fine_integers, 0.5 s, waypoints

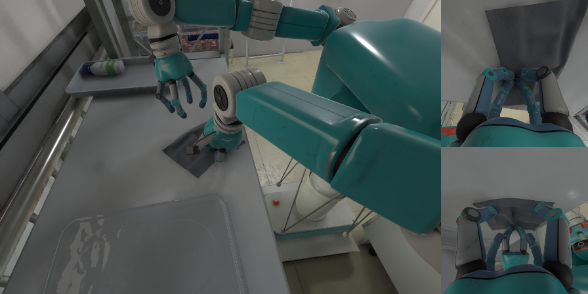R 566 -8 1001, -16 24 -96, -97 14 20, 64, tips 0 -39 123, 38 0 123, 0 38 123, -38 0 123. L 499 83 928, 17 -25 -95, 97 -13 20, 12, tips 0 15 121, 10 0 119, 0 -10 119, -11 0 120. Camera 523 410 1328, -6 -64 -77, -99 12 -2
56555,-791,100138,-19896,23521,4517,6362,0,-3874,12299,3811,0,12314,0,3829,12309,-3804,0,12317,49894,8346,92814,21551,18496,-478,1156,0,1527,12114,987,0,11887,0,-968,11907,-1129,0,12033

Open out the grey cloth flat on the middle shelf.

56589,-763,100119,-19900,23526,4521,6369,0,-3855,12297,3846,0,12319,0,3876,12345,-3839,0,12322,49603,8664,92391,21589,18526,-506,0,0,284,11700,-166,0,11406,0,229,11389,378,0,11307
